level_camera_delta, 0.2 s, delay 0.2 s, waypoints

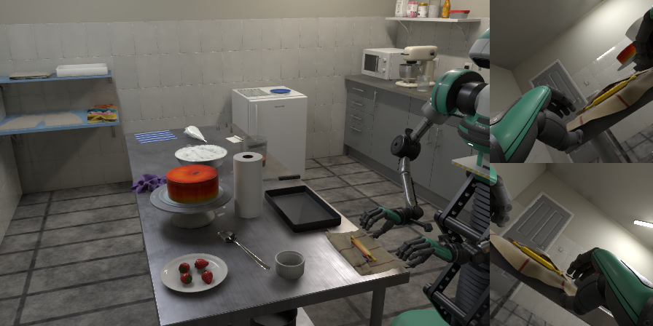R 431 746 1339, -78 50 -38, -44 -87 -22, 36, tips 15 21 124, 21 72 125, 4 71 125, -13 72 122, -28 75 109. L 487 744 1156, -86 50 -14, 49 87 8, 36, tips 15 -21 125, 21 -72 126, 4 -72 125, -12 -72 122, -28 -75 109. Base. Camera 1594, 0 34 94, 100 1 0

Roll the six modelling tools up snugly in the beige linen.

R501501500500500499489t500503500i500492500m500493500r500492500l500492500 L502503500500499500484t500493500i500510500m500509500r500508500l500507500 B500500500
